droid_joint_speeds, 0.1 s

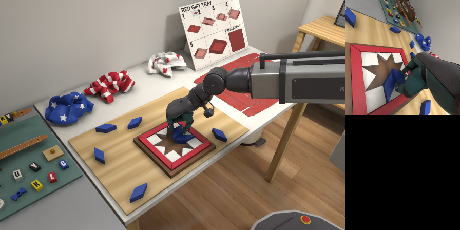R joints -41 74 53 9 -40 -18, 494 424 853, 1 -6 -100, 59 80 -4, 8, tips 15 26 122, 15 65 123, 7 32 73, -8 29 66, -17 31 58. Torso joints 701. Base. Camera -87 800 1492, 66 -40 -64, -49 -87 4

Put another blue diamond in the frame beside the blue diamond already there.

[0.14, -0.07, -0.018, 0.59, 0.10, -0.40, 1.00, 0.000, 0.000, 0.000, 0.000, 0.000, 0.000, 0.000, 0.000, 0.000, 0.000, 0.000, 0.000, 0.000, 0.000, 0.000, 0.000, 0.000, 0.000, 0.00]
